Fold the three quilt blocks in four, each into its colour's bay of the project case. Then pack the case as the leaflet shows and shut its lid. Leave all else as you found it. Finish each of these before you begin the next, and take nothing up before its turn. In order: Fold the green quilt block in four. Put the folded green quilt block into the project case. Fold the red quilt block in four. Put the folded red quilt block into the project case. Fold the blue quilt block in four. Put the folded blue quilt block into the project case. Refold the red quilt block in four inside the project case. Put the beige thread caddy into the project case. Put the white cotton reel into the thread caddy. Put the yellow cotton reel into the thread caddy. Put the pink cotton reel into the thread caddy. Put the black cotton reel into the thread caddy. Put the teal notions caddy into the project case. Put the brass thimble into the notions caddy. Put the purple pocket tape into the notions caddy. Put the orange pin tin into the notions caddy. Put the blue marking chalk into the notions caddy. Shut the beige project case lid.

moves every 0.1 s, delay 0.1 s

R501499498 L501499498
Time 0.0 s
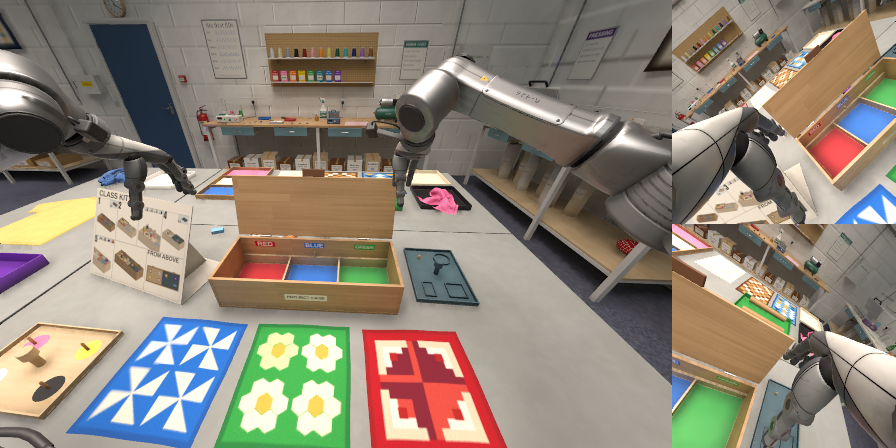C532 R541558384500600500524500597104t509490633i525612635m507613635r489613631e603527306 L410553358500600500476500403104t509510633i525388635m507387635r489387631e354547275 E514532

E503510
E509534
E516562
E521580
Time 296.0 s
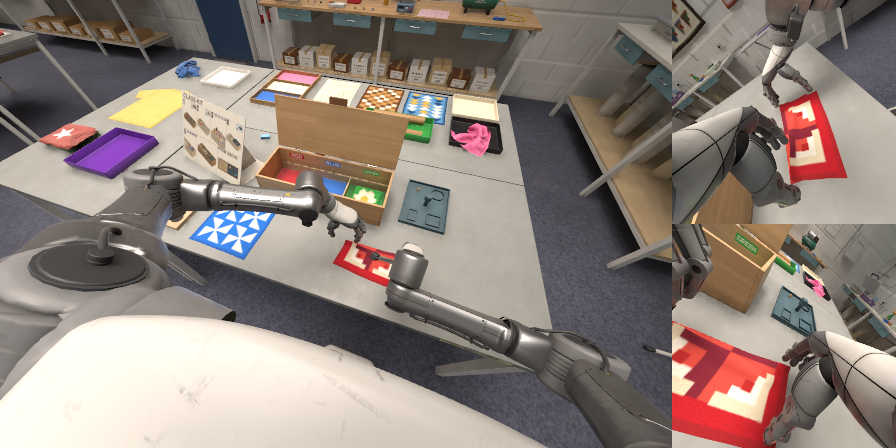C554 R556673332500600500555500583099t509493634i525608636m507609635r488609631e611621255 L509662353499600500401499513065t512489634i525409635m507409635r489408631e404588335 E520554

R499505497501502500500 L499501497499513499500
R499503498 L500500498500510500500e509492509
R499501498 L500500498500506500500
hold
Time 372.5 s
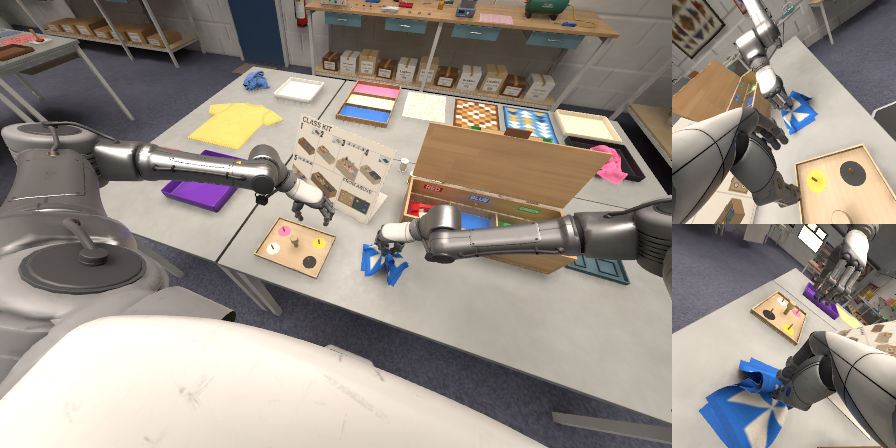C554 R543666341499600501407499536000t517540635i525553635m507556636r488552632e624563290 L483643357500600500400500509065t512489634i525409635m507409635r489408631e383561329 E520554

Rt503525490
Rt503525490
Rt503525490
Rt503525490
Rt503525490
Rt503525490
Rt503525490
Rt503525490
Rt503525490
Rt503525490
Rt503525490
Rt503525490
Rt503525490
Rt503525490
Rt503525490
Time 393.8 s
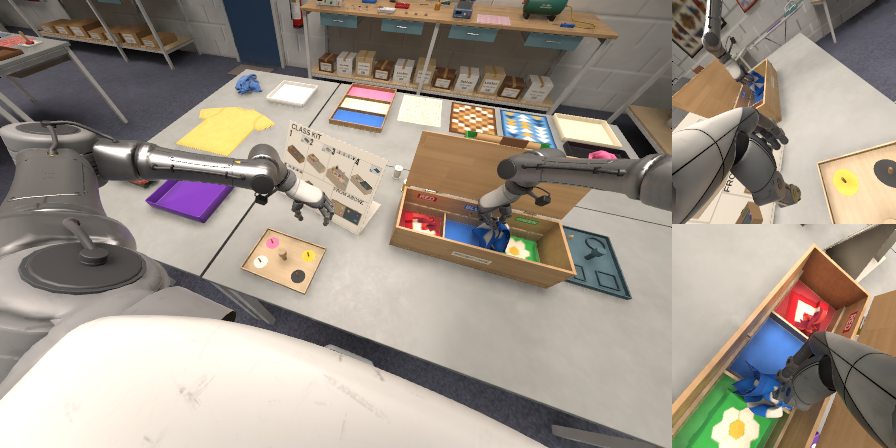C554 R634651358552584483420554527000t517540635i525554636m507556636r488552632e626546290 L483643357500600500400500509065t512489634i525409635m507409635r489408631e383561329 E520554

Rt503525490
Rt503525490
Rt503525490
Rt503525490
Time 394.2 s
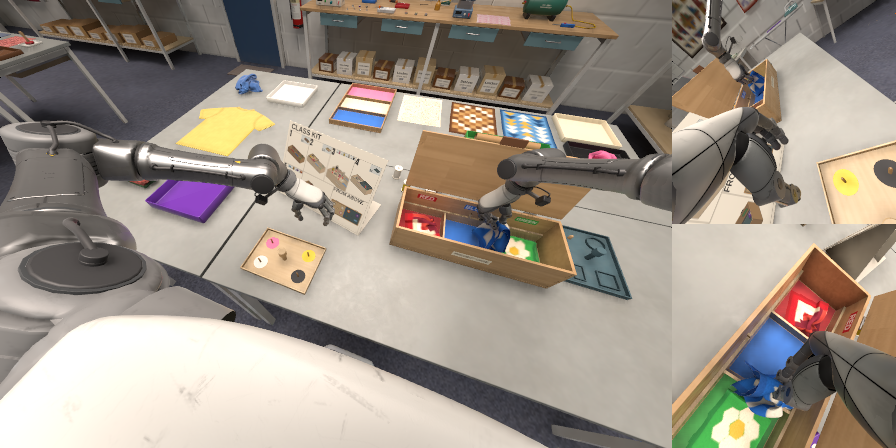C554 R634651358552584483420554527000t517540635i525554636m507556636r488552632e626546290 L483643357500600500400500509065t512489634i525409635m507409635r489408631e383561329 E520554

Rt503525490
Rt503525490
Rt503525490
Rt503525490
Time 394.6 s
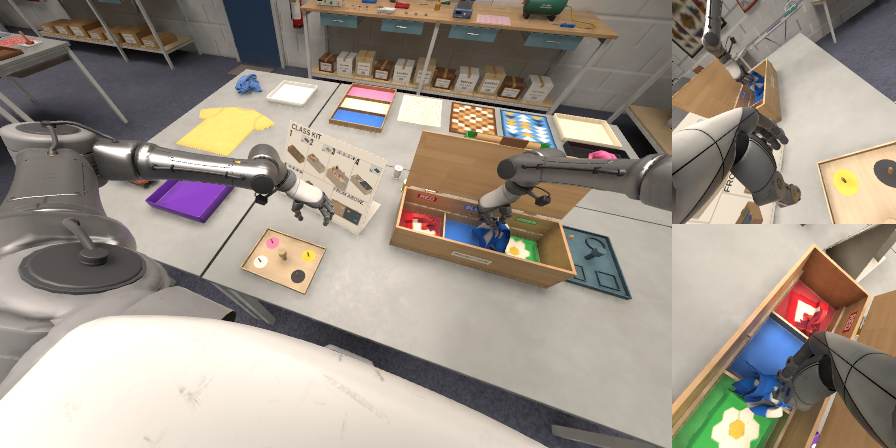C554 R634651358552584483420554527000t517540635i525554636m507556636r488552632e626546290 L483643357500600500400500509065t512489634i525409635m507409635r489408631e383561329 E520554

Rt503525490
Rt503525490
Rt503525490
Rt503525490
Rt503525490
Rt503525490
Rt503525490
Rt503525490
Rt503525490
Rt503525490
Rt503525490
Rt503525490
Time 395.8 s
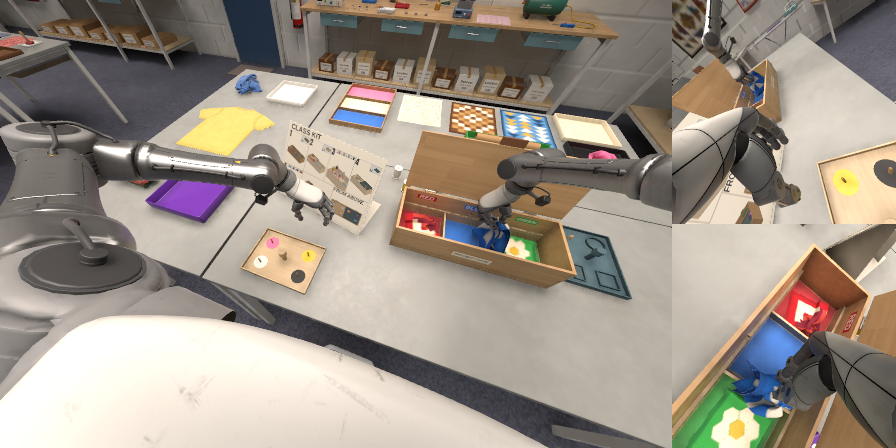C554 R634651358552584483420554527000t517540635i525554636m507556636r488552632e626546290 L483643357500600500400500509065t512489634i525409635m507409635r489408631e383561329 E520554

Rt503525490
Rt503525490
Rt503525490
Rt503525490
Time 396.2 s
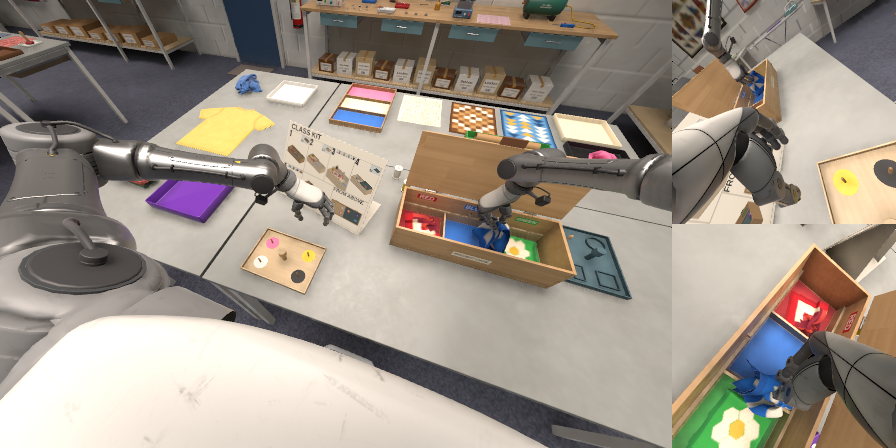C554 R634651358552584483420554527000t517540635i525554636m507556636r488552632e626546290 L483643357500600500400500509065t512489634i525409635m507409635r489408631e383561329 E520554

Rt503525490
Rt503525490
Rt503525490
Rt503525490
Rt503525490
Rt503525490
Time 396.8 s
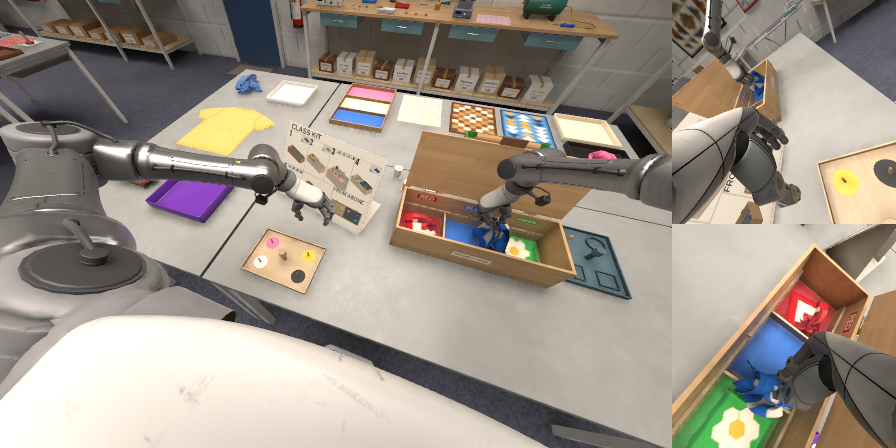C554 R634651358552584483420554527000t517540635i525554636m507556636r488552632e626546290 L483643357500600500400500509065t512489634i525409635m507409635r489408631e383561329 E520554

Rt503525490
Rt503525490
Rt503525490
Rt503525490
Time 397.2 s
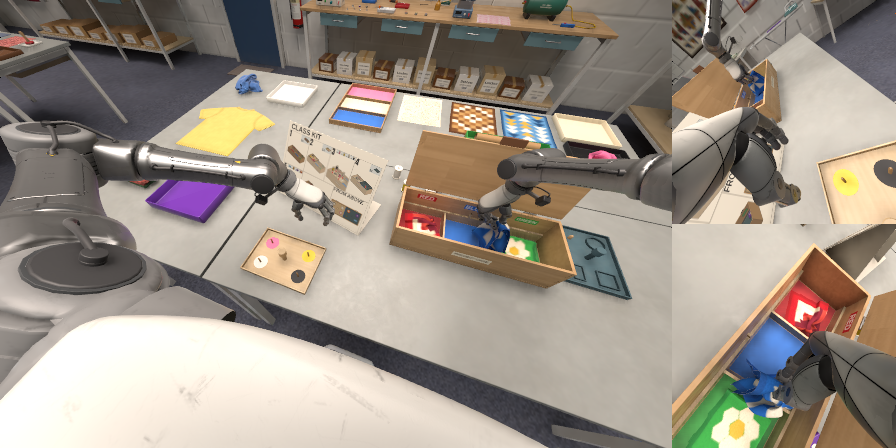C554 R634651358552584483420554527000t517540635i525554636m507556636r488552632e626546290 L483643357500600500400500509065t512489634i525409635m507409635r489408631e383561329 E520554

Rt503525490
R502499498t503525490
R507500497t503525490
R511501495500500499500t503525490
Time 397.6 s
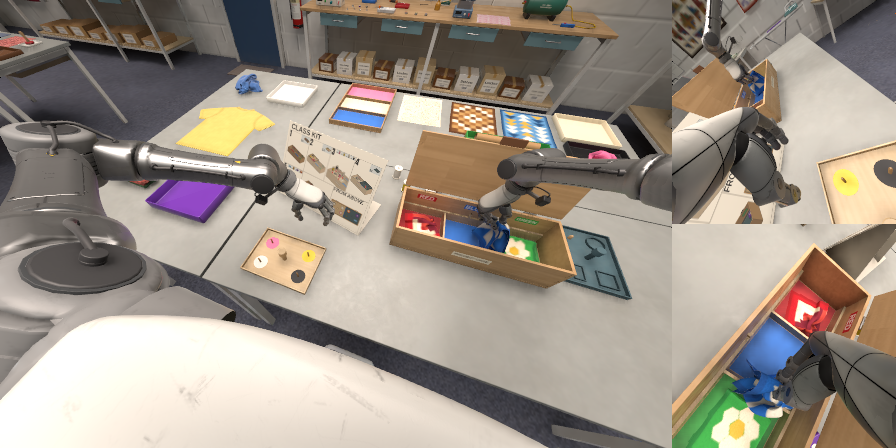C554 R634651358552584483420554527000t517540635i525554636m507556636r488552632e626546290 L483643357500600500400500509065t512489634i525409635m507409635r489408631e383561329 E520554

R512503494499500498500t503525490
R510505495499500498500t503525490
R505509497500500498500t503525490
R499509499t503525490
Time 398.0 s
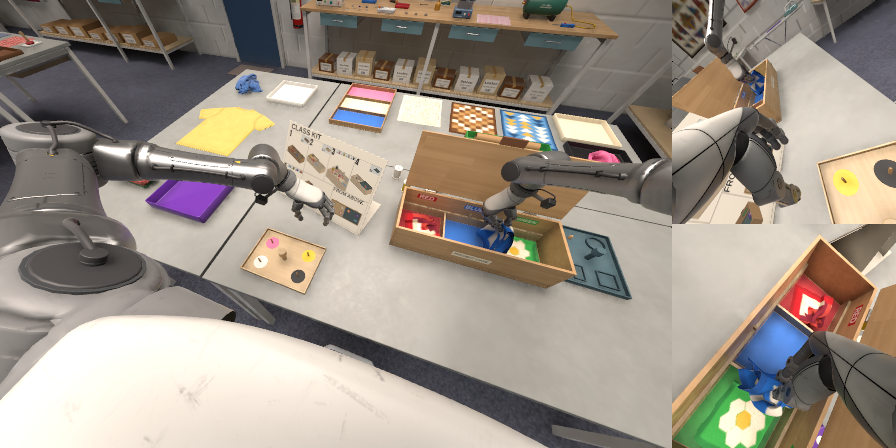C554 R639652357553583482422556526000t517540635i525554636m507556636r488552632e627548289 L483643357500600500400500509065t512489634i525409635m507409635r489408631e383561329 E520554

R493506500t503525490
R489501502t503525490e492504508
R486499503500500501500t503525490e491501507
R485498503501500502500t503525490e493502507
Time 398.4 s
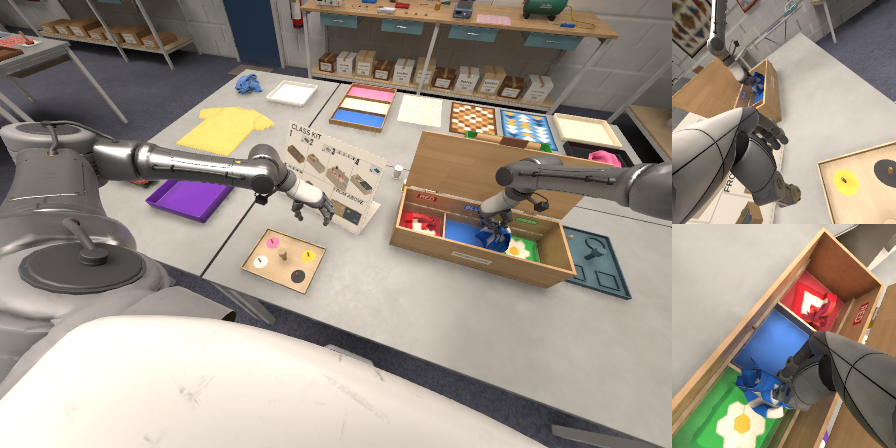C554 R637656357554582482422557526000t517540635i525554636m507556636r488552632e625550291 L483643357500600500400500509065t512489634i525409635m507409635r489408631e383561329 E520554

R486500503501500502500t503525490
R487501503501500502500t503525490
R487503503501500503500t503525490
R487504503501500503500t503525490
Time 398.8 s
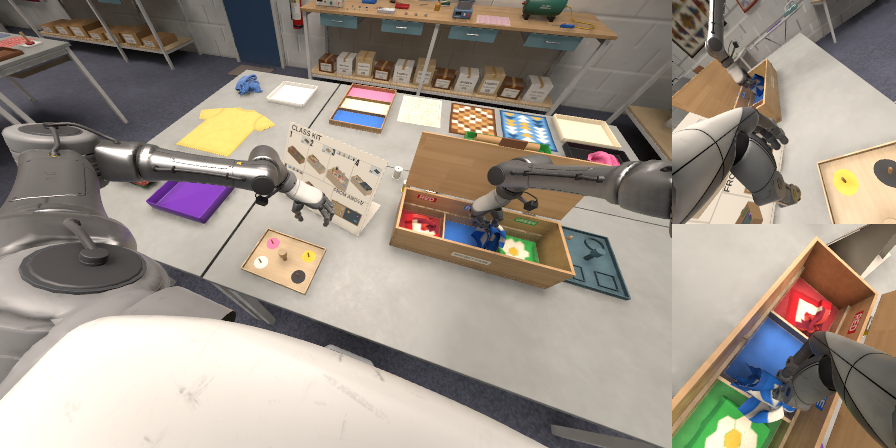C554 R631657359552584483421555527000t517540635i525554636m507556636r488552632e624550292 L483644357500600500400500509065t512489634i525409635m507409635r489408631e383561329 E520554

R488505502501500503500t503525490
R488506502502500504500t503525490
R489507502502500504500t503525490
R490507502501500504500t503525490
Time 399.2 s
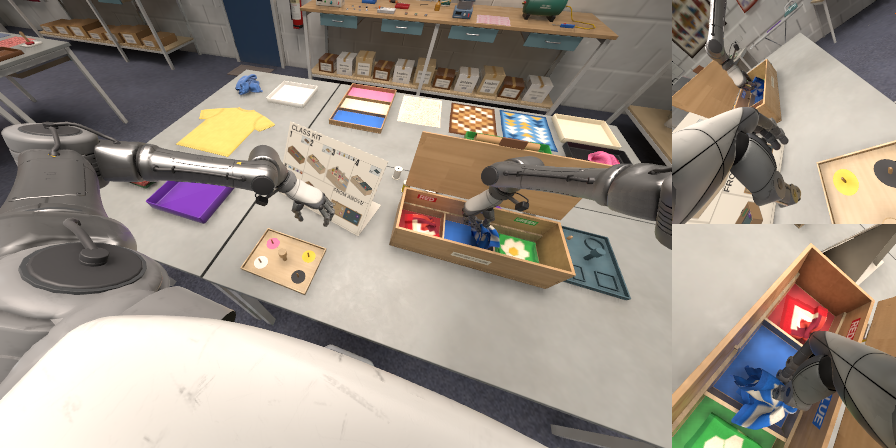C554 R625659361548586484418550528000t517540635i525554636m507556636r488552632e623553293 L483643357500600500400500509065t512489634i525409635m507409635r489408631e383561329 E520554

R492506501501500504500t503525490
R494505500t503525490
R497502500501500501500t503525490
Rt503525490
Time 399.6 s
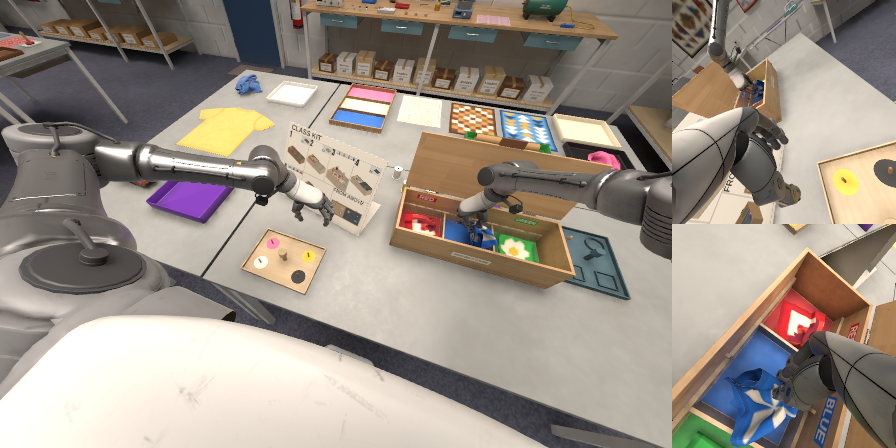C554 R621662362543589485416546529000t517540635i525554636m507556636r488552632e622556293 L483643357500600500400500509065t512489634i525409635m507409635r489408631e383561329 E520554

Rt503525490
Rt503525490
R500499498t503525490
Rt503525490
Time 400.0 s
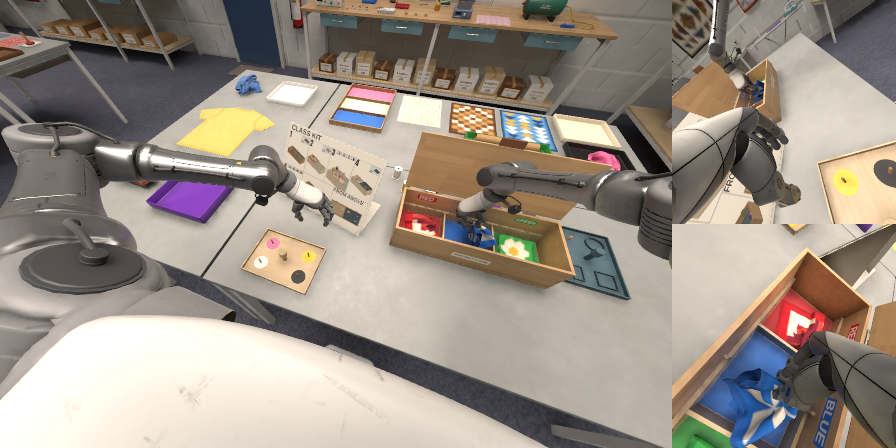C554 R621663363543589486416545529000t517540635i525554636m507556636r488552632e622557293 L483643357500600500400500509065t512489634i525409635m507409635r489408631e383561329 E520554

Rt503525490
Rt503525490
Rt503525490
Rt503525490
Rt503525490
Rt503525490
Rt503525490
Rt503525490
Rt503525490
Rt503525490
Rt503525490
Rt503525490
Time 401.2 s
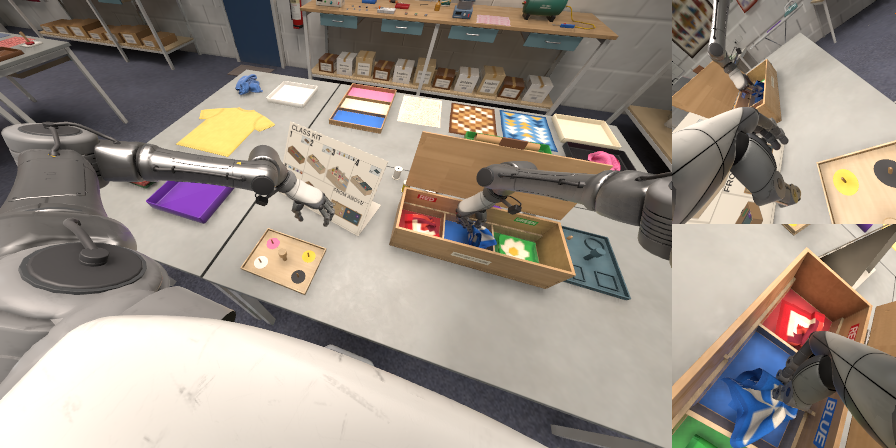C554 R621663363543589486416545529000t517540635i525554636m507556636r488552632e622557293 L483643357500600500400500509065t512489634i525409635m507409635r489408631e383561329 E520554

Rt503525490
Rt503525490
Rt503525490
Rt503525490
Rt503525490
Rt503525490
Rt503525490
Rt503525490
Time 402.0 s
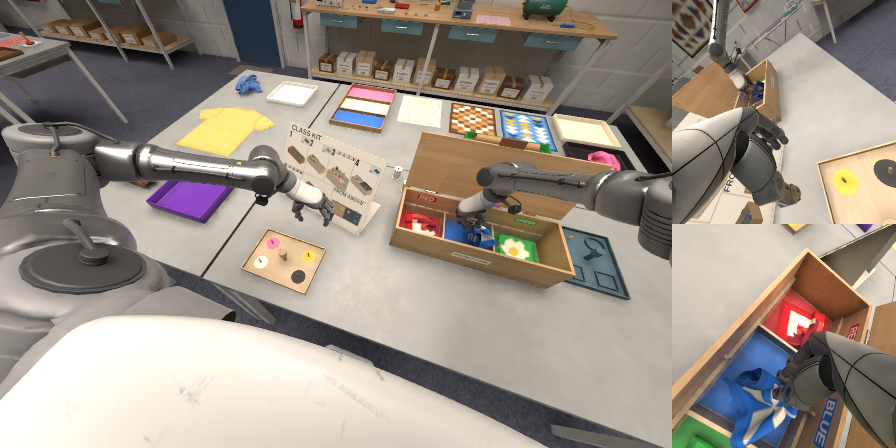C554 R621663363543589486416545529000t517540635i525554636m507556636r488552632e622557293 L483643357500600500400500509065t512489634i525409635m507409635r489408631e383561329 E520554

Rt503525490
Rt503525490
Rt503525490
Rt503525490
Rt503525490
Rt503525490
Rt503525490
Rt503525490
Rt503525490
Rt503525490
Rt503525490
Rt503525490
Rt503525490
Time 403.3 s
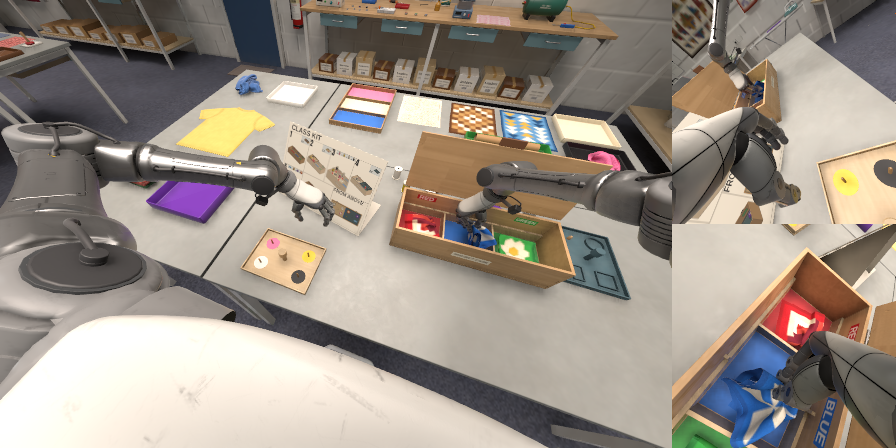C554 R621663363543589486416545529000t517540635i525554636m507556636r488552632e622557293 L483643357500600500400500509065t512489634i525409635m507409635r489408631e383561329 E520554

Rt503525490
Rt503525490
Rt503525490
Rt503525490
Rt503525490
Rt503525490
Rt503525490
Rt503525490
Rt503525490
Rt503525490
R499501499500500501500t503525490
R497503499501500502500t503525490
R495506500501500503500t503525490
R494507501502500504500t503525490
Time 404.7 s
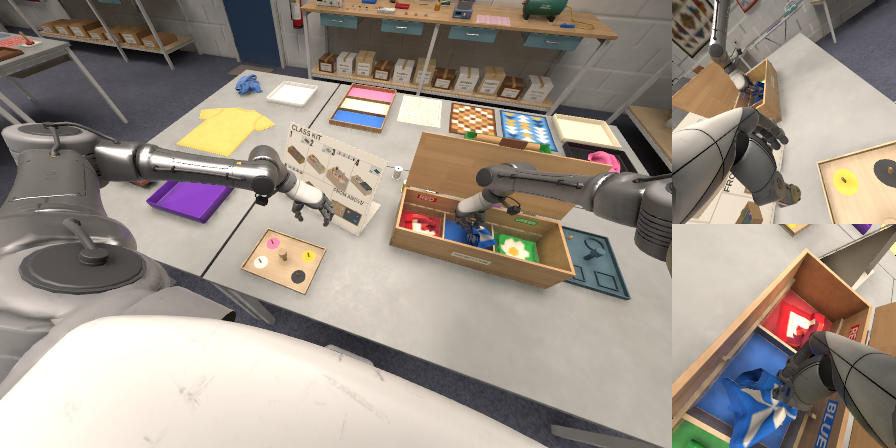C554 R620664363541590486415544529000t517540635i525554635m507556636r488552632e622558293 L483643357500600500400500509065t512489634i525409635m507409635r489408631e383561329 E520554

R494509501502500505500t503525490
R495510500502500505500t503525490e494514502
R495510500502500505500t503525490
R496509500502500505500t503525490
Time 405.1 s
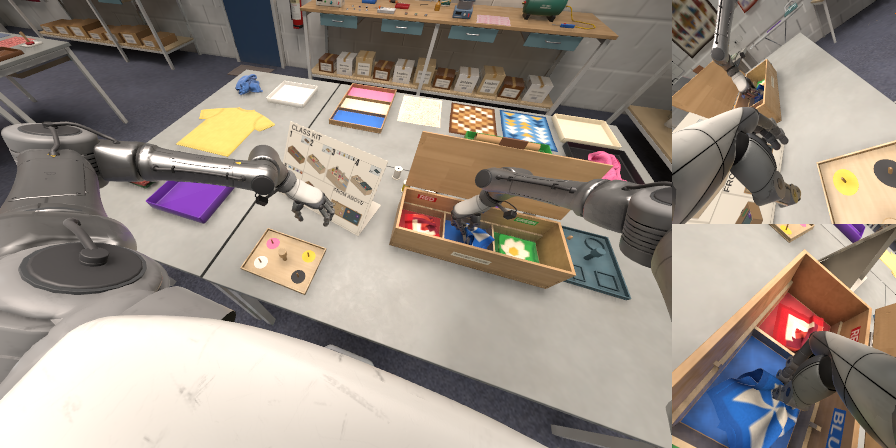C554 R617668364535593488412537530000t517540635i525553635m507556636r488552632e621562293 L483643357500600500400500509065t512489634i525409635m507409635r489408631e383561329 E520554

R497510499502500506500t503525490
R498511499502500506500t503525490
R498510499502500505500t503525490
R498508498502500504500t503525490
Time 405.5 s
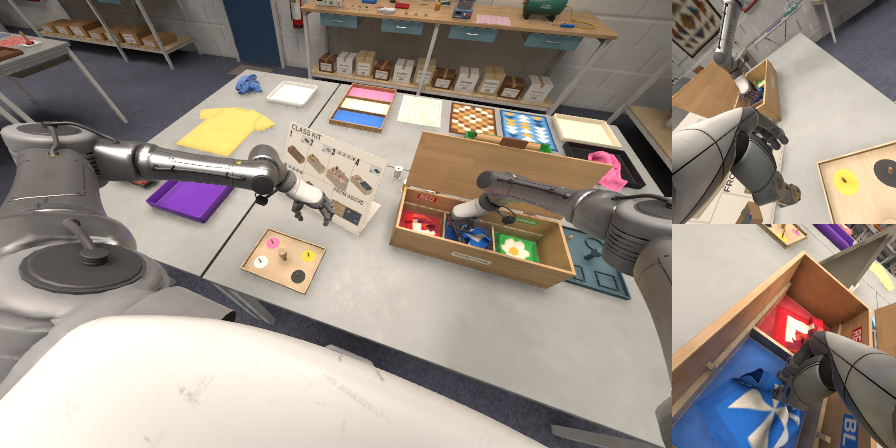C554 R616673365527596491409529531000t517540635i525553635m507556636r488552632e619568292 L483643357500600500400500509065t512489634i525409635m507409635r489408631e383561329 E520554

R499504498t503525490
Rt503525490
R500499498t503525490
Rt503525490
Rt503525490
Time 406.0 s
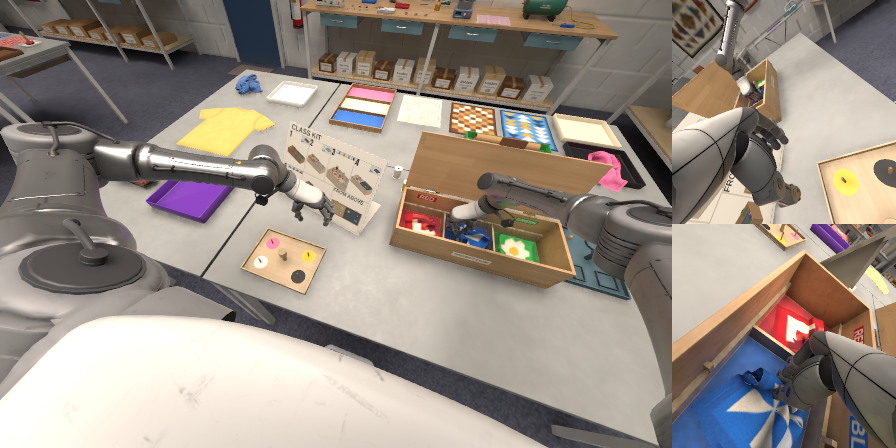C554 R615675365524597492409526531000t517540635i525553635m507556636r488552632e619571292 L483643357500600500400500509065t512489634i525409635m507409635r489408631e383561329 E520554

Rt503525490m499492496
R500499498501500501500t502521492i497489495m499495497r500502500
R500498498501500502500t500508497i499501499m499503499r500509500
R501498498501500503500t499495499i500511499m500511499r500513500
R501498498501500504500t499491500i500516501m500512500
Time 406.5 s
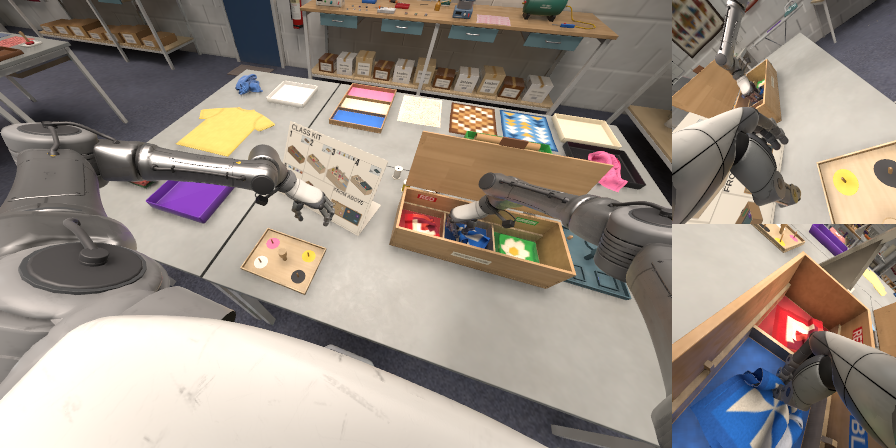C554 R615675365523597493408524531000t517542634i525557636m506558635r488557632e619572291 L483643357500600500400500509065t512489634i525409635m507409635r489408631e383561329 E520554

R501498498501500504500t498489501i500514500m500510501r500509500
R501498498501500503500t499494500i500505500m500504500
R500498498502500503500t500499500m500501500
R501498498502500503500
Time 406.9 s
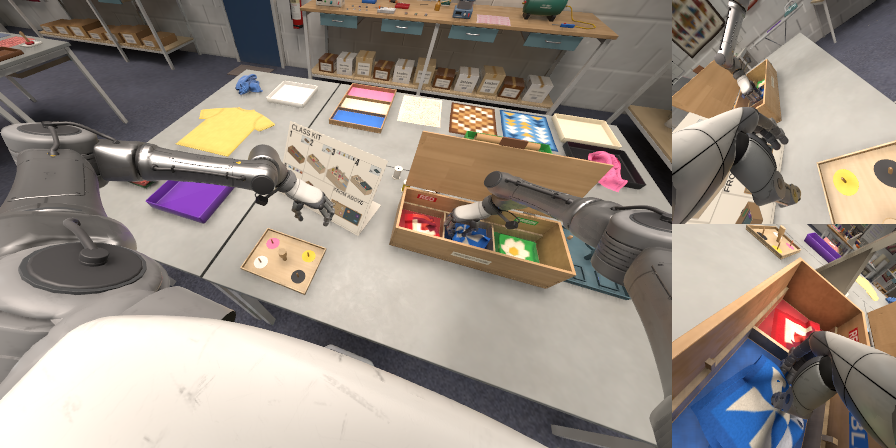C554 R615674365518598494407518532021t515532634i525570635m506569635r488568632e620573290 L483643357500600500400500509065t512489634i525409635m507409635r489408631e383561329 E520554

hold
R500499498500500501500
hold
hold
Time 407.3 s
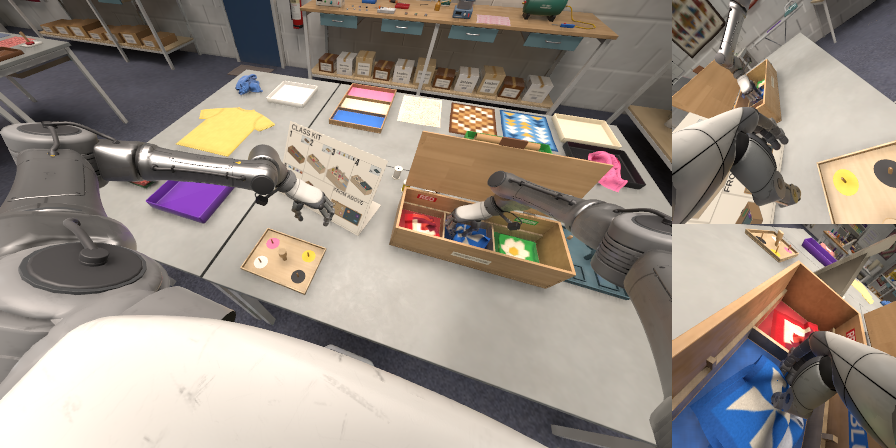C554 R616674365515599495407516532020t516533634i525569635m506569635r488569632e620574290 L483643357500600500400500509065t512489634i525409635m507409635r489408631e383561329 E520554

hold
hold
hold
R499498498
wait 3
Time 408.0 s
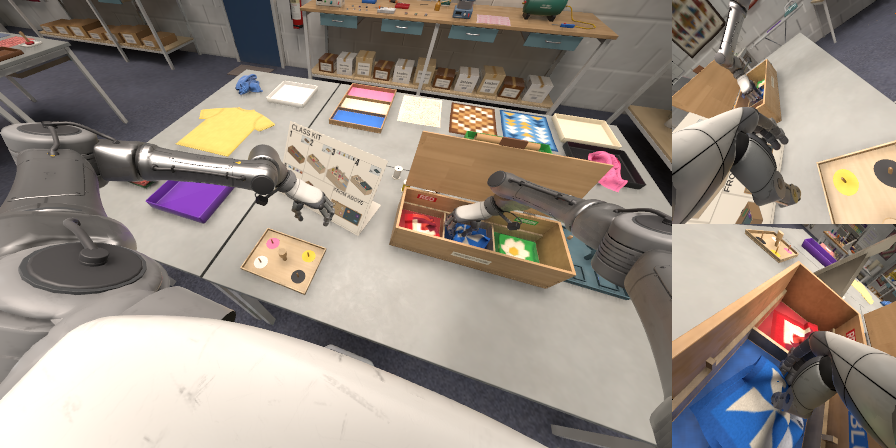C554 R615674365515599495406516532020t516533634i525569635m506569635r488569632e620574290 L483643357500600500400500509065t512489634i525409635m507409635r489408631e383561329 E520554

R499497498501500504500
R498496498503500508500
R496495499504500512500
R494493500505500514500
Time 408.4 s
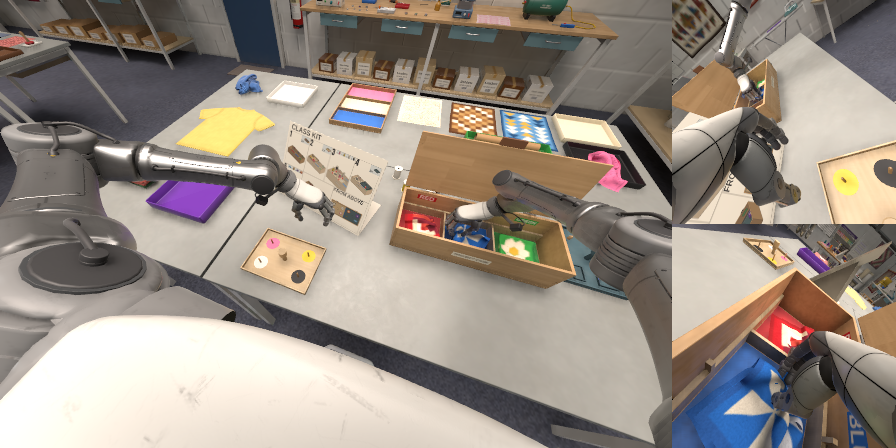C554 R615673365507600498406508532020t516533634i525569635m506569635r488569632e621575289 L483643357500600500400500509065t512489634i525409635m507409635r489408631e383561329 E520554

R492493500505500513500
R491491501504500511500
R490490501503500509500
R490489501502500506500e495499505
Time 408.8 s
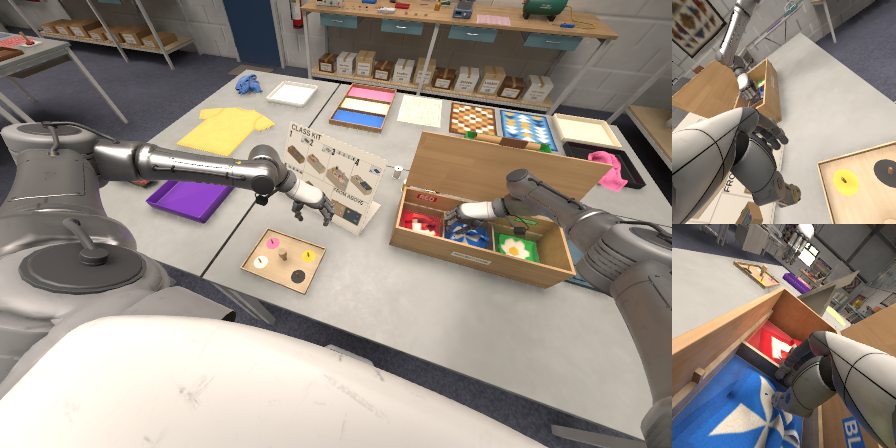C554 R610670367489599504406488532020t516533634i525569635m506569635r488569632e619580288 L483643357500600500400500509065t512489634i525409635m507409635r489408631e383561329 E520554

R493487500500500501500
R495484500499500496500
R497483498498500494500
R499483497498500495500
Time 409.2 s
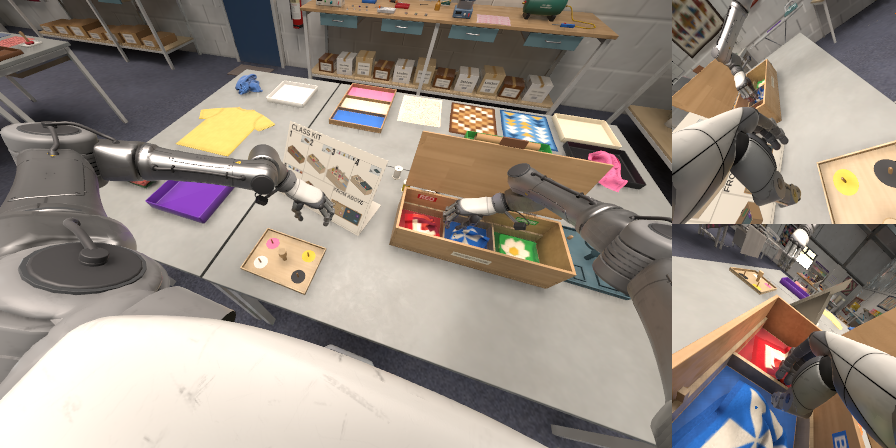C554 R608665367490599504406489532020t516533634i525569635m506569635r488569632e622576287 L483643357500600500400500509065t512489634i525409635m507409635r489408631e383561328 E520554

R500484498498500495500
R501485498498500495500
R502486498499500495500
R502489497499500497500
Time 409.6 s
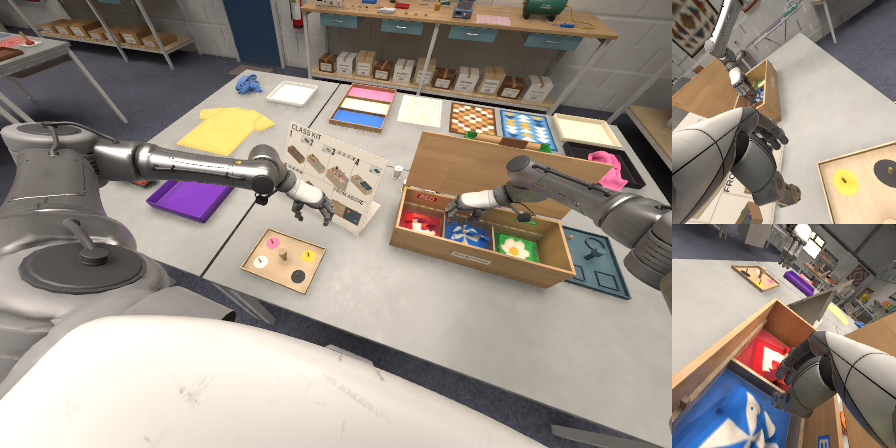C554 R609659367498600501405498532020t516533634i525569635m506569635r488569632e627569286 L483643357500600500400500509065t512489634i525409635m507409635r489408631e383561329 E520554

R501494497
R501498498500500499500
Re495499506
hold
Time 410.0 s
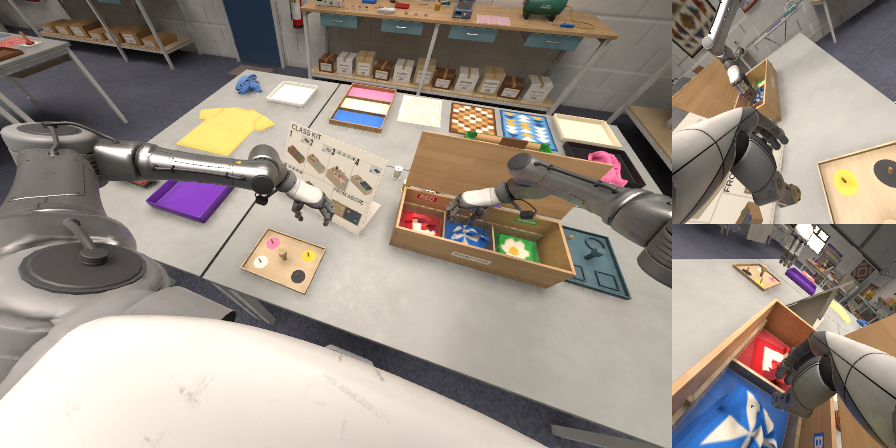C554 R609657367500600500405500532020t516533634i525569635m506569635r488569632e628566285 L483643357500600500400500509065t512489634i525409635m507409635r489408631e383561329 E520554

hold
R505498497t500498500i500502500m500502500r500502500
R510499496t499495500i500505500m500505500r500506500
R515500495t499493500i500506500m500506500r500507500
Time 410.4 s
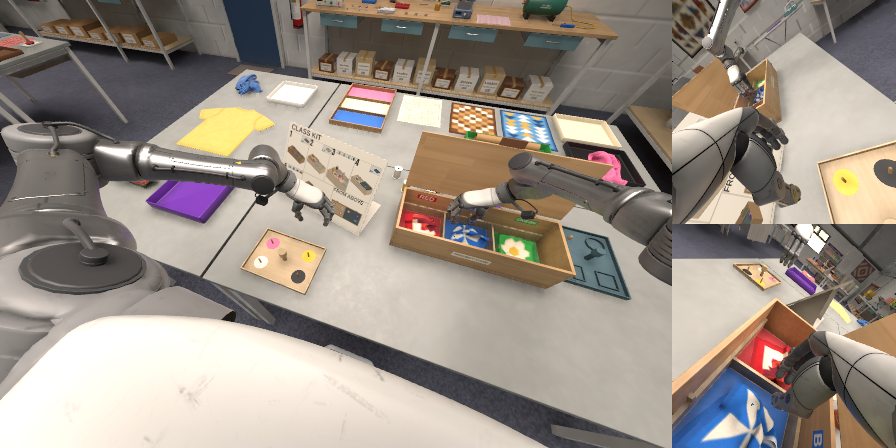C554 R611657366500600500405500532022t515532634i525570635m506570635r488570632e628565285 L483643357500600500400500509065t512489634i525409635m507409635r489408631e383561329 E520554

R516502494
R517503494
R516504495
R516504495
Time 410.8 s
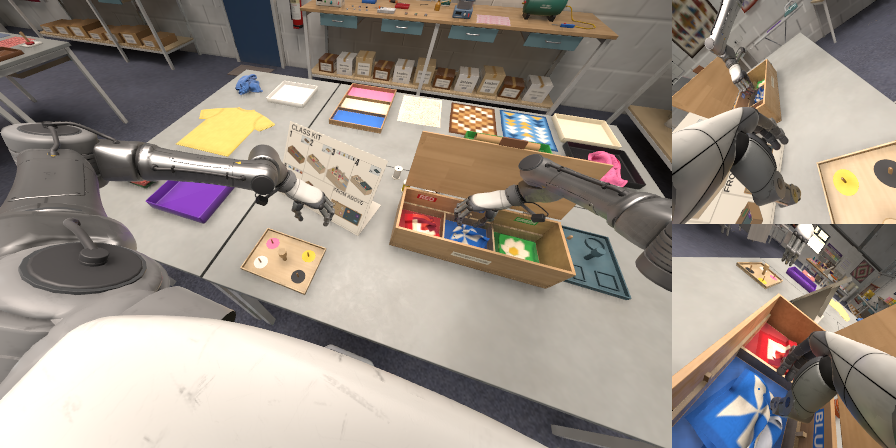C554 R617658365500600500405500532033t514526634i525575635m506575635r488576632e628567284 L483643357500600500400500509065t512489634i525409635m507409635r489408631e383561329 E520554

R515504495
R515506495
R514507496
R513509496
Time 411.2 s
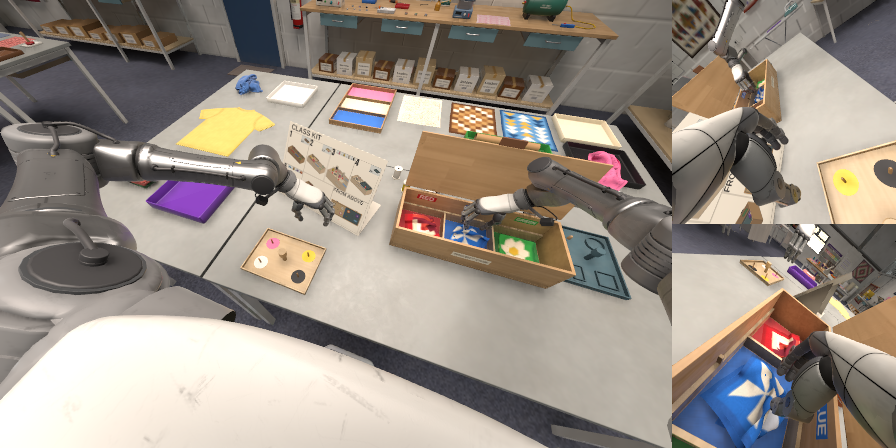C554 R624661363500600501405500532034t514526634i525575635m506575635r488576632e627570285 L483643357500600500400500509065t512489634i525409635m507409635r489408631e383561329 E520554

R513511496
R509512497
R504509498e466517521
R501505497e476515512
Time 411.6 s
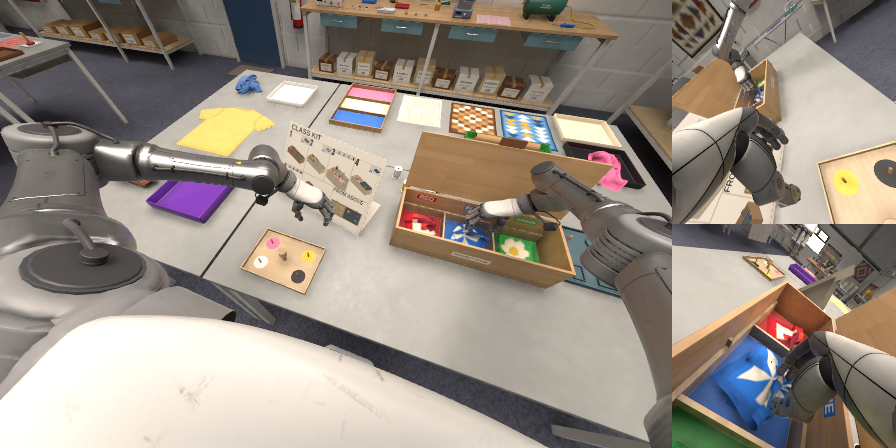C554 R629666363500600501405499532034t514526634i525575635m506575635r488576632e619576290 L483643357500600500400500509065t512489634i525409635m507409635r489408631e383561329 E520554

hold
hold
hold
hold
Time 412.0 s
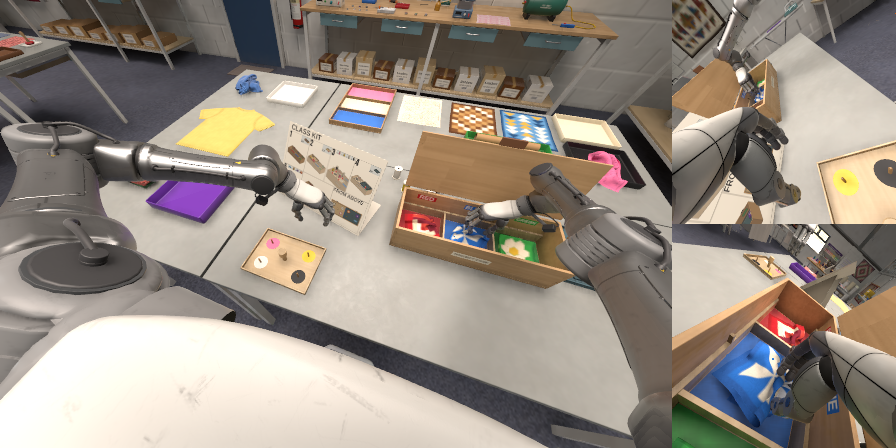C554 R630668363500600500405500532034t514526634i525575635m506575635r488576632e613580293 L483643357500600500400500509065t512489634i525409635m507409635r489408631e383561329 E520554

hold
hold
R497498495e513501490 B502500500
R496498492 B505500500
R496499488 B508500499
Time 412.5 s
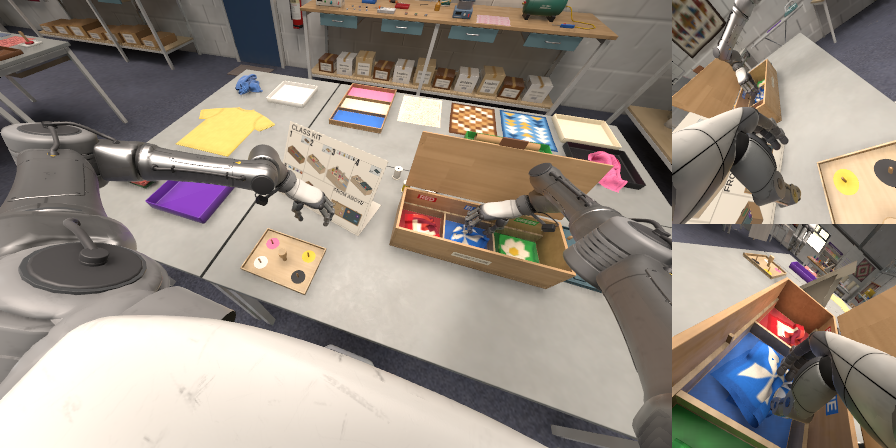C554 R630667363501600500405501532034t514526634i525575635m506575635r488576632e616580291 L483643357500600500400500509065t512489634i525409635m507409635r489408631e383561328 E520554

R495499487 B510500499
R494499487 B512500499
R493498487 B514500499
R493498486 B514500499
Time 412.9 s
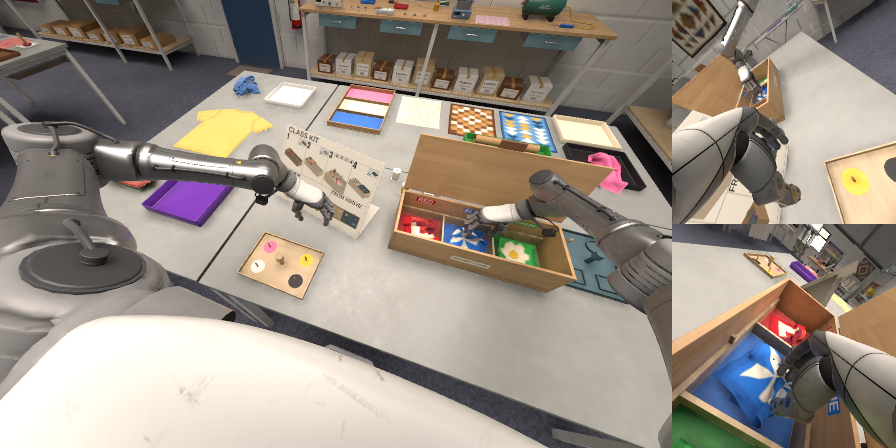C554 R627667358501600500405501532034t514526634i525575635m506575635r488576632e627579280 L483643357500600500400500509065t512489634i525409635m507409635r489408631e383561328 E520554

R494498487 B513499499
R495499488 B511499499
R496498491 B509500499
R497498494 B506500500
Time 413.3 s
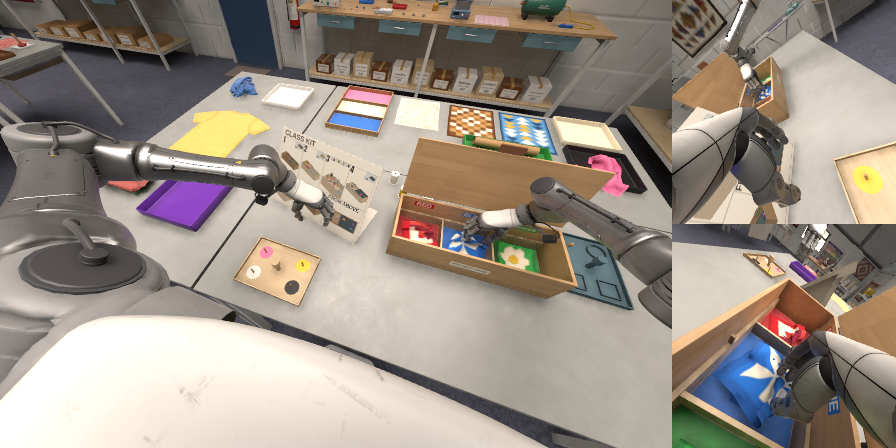C554 R625667353501600500405500532034t514526634i525575635m506575635r488576632e633578272 L483643357500600500400500509065t512489634i525409635m507409635r489408631e382561328 E520554

R498498496
hold
hold
R499499499500499500500
